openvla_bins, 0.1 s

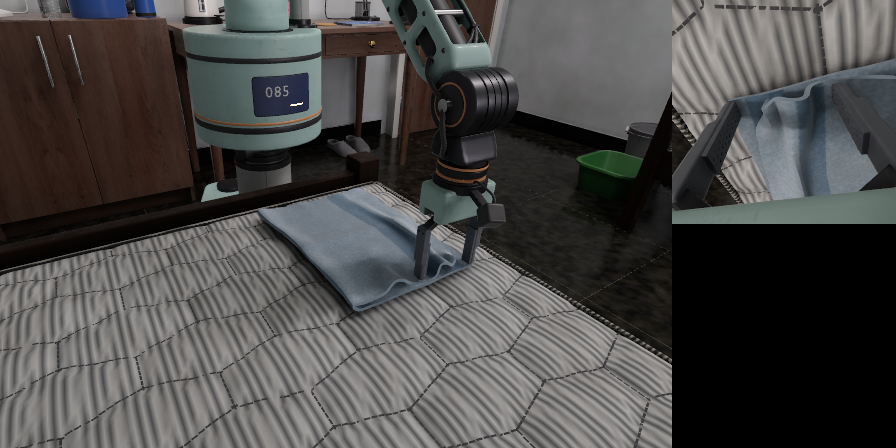R 159 56 598, -1 87 49, -89 22 -41, 79. Camera 914, 2 -87 -50

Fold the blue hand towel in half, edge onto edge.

128 128 128 128 128 128 252
